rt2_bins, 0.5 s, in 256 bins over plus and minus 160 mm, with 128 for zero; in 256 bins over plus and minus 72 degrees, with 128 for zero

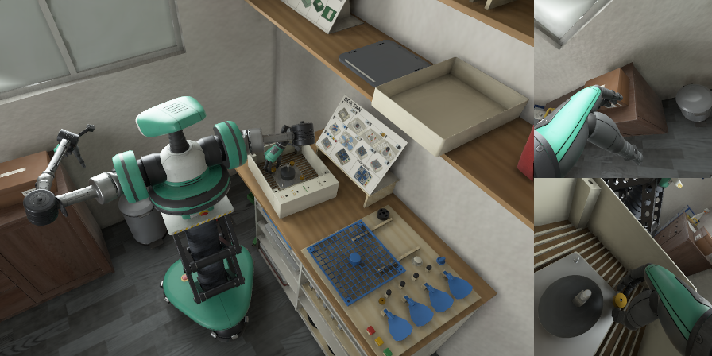R 168 -473 813, 1 1 -100, -22 97 1, 31, tips 15 23 124, 24 70 125, 6 69 125, -9 40 61, -22 40 56. L 366 405 1096, 0 0 -100, -91 -42 0, 96, tips 15 12 123, 21 -106 124, 4 -106 125, -13 -107 122, -28 -104 102. Base. Camera -1059 148 2271, 60 -29 -74, -43 -90 -1

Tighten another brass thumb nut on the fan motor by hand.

0 129 129 127 128 127 213 201 129 132 129 128 124 128 128 125 128 127 129 132 128 128 130 128 128 128 128 128 128 0 128 128 128 128 128 128 128 128 128 128 128 128 128 128 128 128 128 128
